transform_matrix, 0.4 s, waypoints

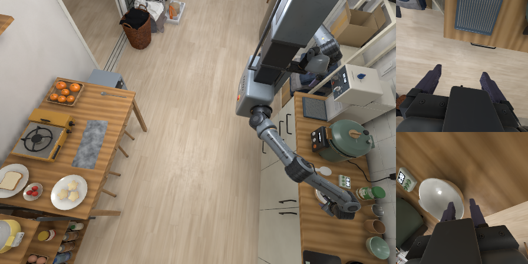R 523 -590 194, 21 30 -93, -51 -78 -37, 36. L 370 170 386, 0 0 -100, 0 -100 0, 94. Base. Camera -295 -820 1342, -1 41 -91, 98 19 7
right matrix: 0.834 -0.511 0.206 0.523 -0.551 -0.777 0.303 -0.590 0.005 -0.367 -0.930 0.194; gripper: 0.036
left matrix: 1.000 0.000 0.000 0.370 0.000 -1.000 -0.001 0.170 0.000 0.001 -1.000 0.386; gripper: 0.094
base: 0.000 0.000 0.000

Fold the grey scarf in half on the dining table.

right matrix: 0.991 -0.095 0.095 0.510 -0.116 -0.962 0.249 -0.609 0.068 -0.258 -0.964 0.267; gripper: 0.027
